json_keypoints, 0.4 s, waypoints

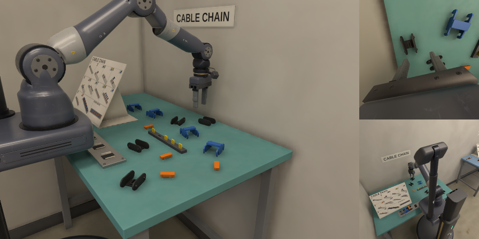R 666 -3 100, -1 0 -100, -96 -29 1, 57. Base. Camera -74 -835 414, 57 75 -33, 80 -60 1
{"arm": {"points": [666.9, -2.8, 220.4, 702.6, 8.5, 100.1, 629.0, -13.8, 100.7]}, "base": [0.0, 0.0, 0.000]}

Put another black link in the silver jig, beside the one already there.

{"arm": {"points": [701.8, -15.8, 185.3, 739.2, -7.5, 65.3, 664.1, -23.5, 65.3]}}
